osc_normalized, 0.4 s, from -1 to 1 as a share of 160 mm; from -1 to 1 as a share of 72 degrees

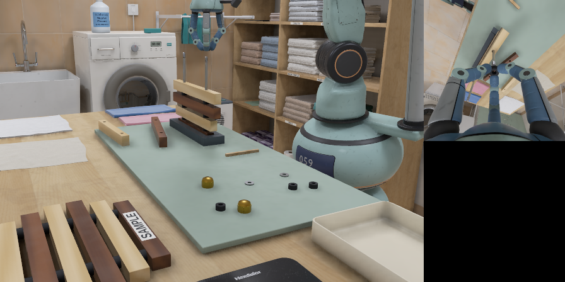R 327 -185 289, 1 1 -100, 99 -13 1, 14, tips 0 -15 146, 13 7 146, -13 7 146. Base. Camera 1039 795 363, -58 -77 -28, -80 60 1

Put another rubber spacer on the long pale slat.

[-0.007, -0.006, -0.044, -0.003, 0.002, 0.000, 0.99, 0.000, 0.000, 0.000, 0.000, 0.000, 0.000, 0.000, 0.000, 0.000, 0.000, 0.000, 0.000]
